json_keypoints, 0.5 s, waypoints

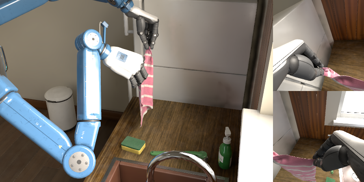R 668 -336 332, 44 33 -84, 60 -80 0, 0, tips 20 58 177, 31 74 179, 5 71 177, -18 70 173, -39 73 155. L 815 -172 374, -3 -16 -99, -100 10 1, 0, tips 21 -56 178, 30 -75 179, 6 -70 178, -17 -70 173, -40 -73 155. Camera 105 -1440 1001, 38 77 -52, 88 -47 -4
{"right": {"points": [615.4, -375.1, 432.7, 662.1, -327.8, 332.3, 674.2, -343.7, 332.4], "thumb": [20.1, 57.6, 177.3], "index": [30.9, 73.9, 179.2], "middle": [5.3, 71.5, 177.3], "ring": [-17.9, 70.2, 172.9], "little": [-39.1, 72.7, 154.9]}, "left": {"points": [818.6, -152.2, 491.9, 805.4, -170.9, 373.6, 825.3, -172.8, 373.4], "thumb": [21.0, -56.5, 177.6], "index": [29.6, -74.9, 179.3], "middle": [5.6, -69.9, 178.3], "ring": [-17.3, -69.8, 172.5], "little": [-39.5, -73.0, 154.6]}}

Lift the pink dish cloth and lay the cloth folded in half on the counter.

{"right": {"points": [619.4, -391.9, 449.6, 659.6, -347.2, 345.2, 672.1, -362.8, 345.3], "thumb": [22.5, 76.2, 170.9], "index": [29.1, 61.5, 175.1], "middle": [5.6, 68.8, 176.1], "little": [-39.0, 72.7, 154.9]}, "left": {"points": [820.4, -150.0, 479.3, 805.3, -168.6, 361.3, 825.2, -172.2, 361.1], "thumb": [23.1, -75.6, 171.1], "index": [28.4, -62.0, 174.3], "middle": [6.5, -64.8, 176.0], "ring": [-17.3, -69.7, 172.5], "little": [-39.4, -72.9, 154.6]}}
